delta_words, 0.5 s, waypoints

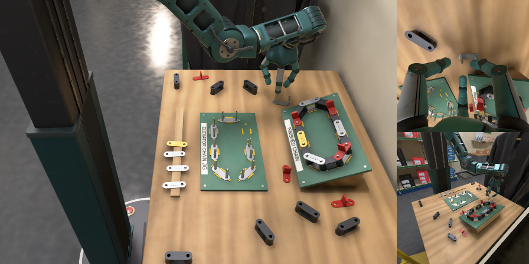R 259 678 898, 5 100 -4, 74 -7 -67, 41, tips 0 -36 153, 22 13 153, -22 13 153. Base. Camera 752, 0 70 71, 100 -1 0

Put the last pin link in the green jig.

R left 1 down 21 near 1 tipaway 0 close 19t500512500i495497499m505498499 B500500500
